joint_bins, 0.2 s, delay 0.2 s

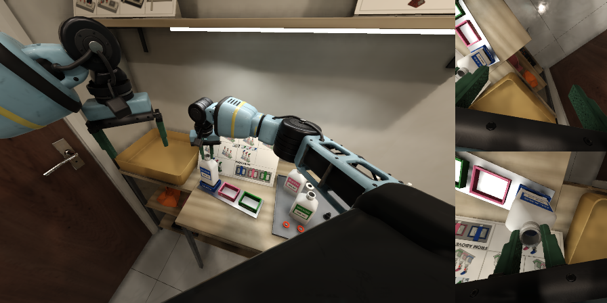R joints 93 16 -80 59 80 -92 58, 590 -131 207, 0 0 -100, 28 96 0, 26. L joints 108 16 -72 84 -84 111 -110, 467 61 405, 0 0 -100, 0 100 0, 110. Torso joints 505. Base. Camera 109 -31 639, 71 -29 -65, -37 -93 0

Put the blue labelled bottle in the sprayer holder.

127 128 121 127 130 135 128 1 128 128 128 128 128 128 128 255 128 128 128 128
